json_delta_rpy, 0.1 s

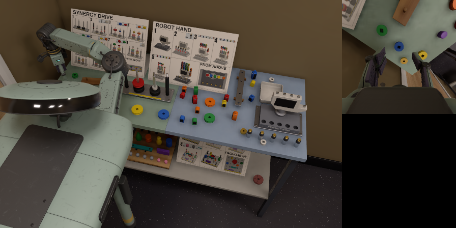R 662 376 93, 0 0 -100, -77 -64 0, 67. Base. Camera -271 -419 1175, 60 15 -79, 25 -97 0

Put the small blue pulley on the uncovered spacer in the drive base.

{"arm": {"position": {"x": -0.8, "y": 0.6, "z": -11.0}, "rotation": {"roll": 0.4, "pitch": -0.3, "yaw": 0.0}, "grip": 0.38}}
